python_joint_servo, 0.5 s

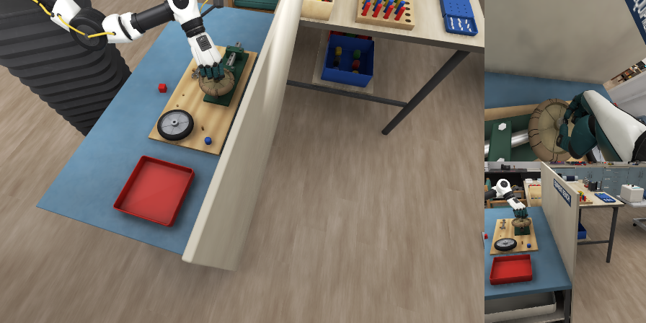R joints 33 14 70 -22 -88 66, 543 -444 109, 0 0 -100, 27 -96 0, 3, tips 18 33 107, 19 60 108, 6 43 75, -10 40 66, -21 39 60. Torso joints 380. Base. Camera 465 -1047 647, 12 44 -89, 96 -29 -2
arm.servo_j([0.573, 0.249, 1.225, -0.384, -1.532, 1.158])
arm.gripper.move(0.003)
arm.move_thumb(0.018, 0.033, 0.107)
arm.move_index(0.019, 0.060, 0.108)
arm.move_middle(0.006, 0.043, 0.075)
arm.move_ring(-0.010, 0.040, 0.066)
arm.move_little(-0.021, 0.039, 0.060)
torso.move(0.380)
base.move(0.000, 0.000, 0.000)

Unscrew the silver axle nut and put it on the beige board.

arm.servo_j([0.422, 0.403, 1.458, 0.040, -1.323, 0.569])
arm.gripper.move(0.000)
arm.move_thumb(0.019, 0.043, 0.101)
arm.move_index(0.020, 0.047, 0.102)
arm.move_middle(0.006, 0.043, 0.072)
arm.move_ring(-0.010, 0.040, 0.063)
arm.move_little(-0.021, 0.039, 0.057)
